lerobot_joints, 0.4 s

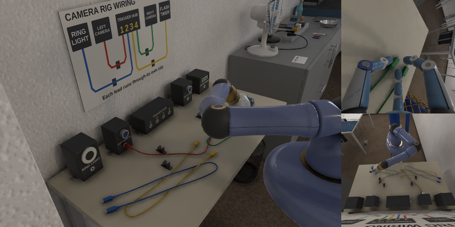R joints -40 91 -79 110 59 49 116, 418 -266 808, -24 -66 -71, -93 -3 35, 29, tips 0 -23 146, 19 11 146, -20 12 147. Torso joints 499. Base. Camera 72 730 1456, 53 -66 -54, -80 -60 -5
{"j1.pos": -40.0, "j2.pos": 91.2, "j3.pos": -79.0, "j4.pos": 110.3, "j5.pos": 58.5, "j6.pos": 48.7, "j7.pos": 116.0, "grip.pos": 20, "thumb_x.pos": 0.0, "thumb_y.pos": -22.7, "thumb_z.pos": 146.3, "index_x.pos": 18.9, "index_y.pos": 10.9, "index_z.pos": 146.4, "middle_x.pos": -19.8, "middle_y.pos": 12.0, "middle_z.pos": 146.6, "t1.pos": 498.8, "forward.pos": 0.0, "left.pos": 0.0, "turn_left.pos": 0.0}

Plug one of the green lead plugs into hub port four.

{"j1.pos": -40.1, "j2.pos": 90.8, "j3.pos": -79.4, "j4.pos": 110.5, "j5.pos": 58.2, "j6.pos": 48.9, "j7.pos": 115.9, "grip.pos": 21, "thumb_x.pos": 0.0, "thumb_y.pos": -22.9, "thumb_z.pos": 146.3, "index_x.pos": 20.1, "index_y.pos": 11.4, "index_z.pos": 146.5, "middle_x.pos": -20.2, "middle_y.pos": 12.1, "middle_z.pos": 146.6, "t1.pos": 498.8, "forward.pos": 0.1, "left.pos": 0.0, "turn_left.pos": 0.0}
